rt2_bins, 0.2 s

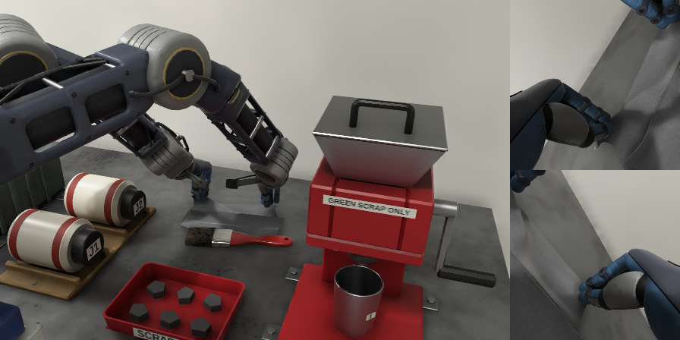R 860 -344 37, 16 2 -99, 94 31 16, 0, tips 12 35 105, 18 42 105, 4 42 106, -11 42 102. L 837 -196 43, 20 4 -98, -97 13 -19, 0, tips 13 -30 105, 18 -42 105, 3 -42 105, -11 -38 102. Camera -31 -596 580, 85 27 -45, 30 -95 1

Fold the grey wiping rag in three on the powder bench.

0 129 128 128 127 134 128 250 127 121 128 129 135 129 127 134 129 128 134 128 128 128 128 128 128 128 255 128 128 128 128 128 128 128 128 128 128 128 128
